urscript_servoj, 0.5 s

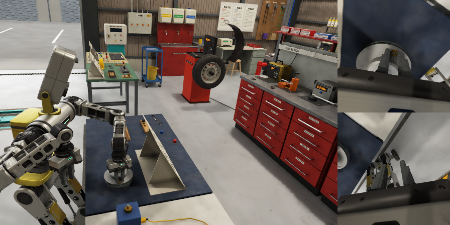R joints 110 87 -78 132 -66 113 -110, 263 -332 231, 0 0 -100, -35 -94 0, 29. L joints 84 -9 -87 70 83 -91 21, 416 -121 70, 0 0 -100, -85 -53 0, 18. Torso joints 400. Base. Camera 657 -1073 886, -2 91 -41, 100 5 6
servoj([1.9273, 1.5267, -1.3541, 2.2990, -1.1542, 1.9769, -1.9284]) # right
rq_move(187) # right
servoj([1.4682, -0.1515, -1.5254, 1.2273, 1.4520, -1.5941, 0.3672]) # left
rq_move(212) # left
set_torso([0.400])
set_base([0.000, 0.000, 0.0000])

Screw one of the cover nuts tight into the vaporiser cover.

servoj([1.4582, -0.1563, -1.5094, 1.2236, 1.4356, -1.6085, 0.6475]) # left
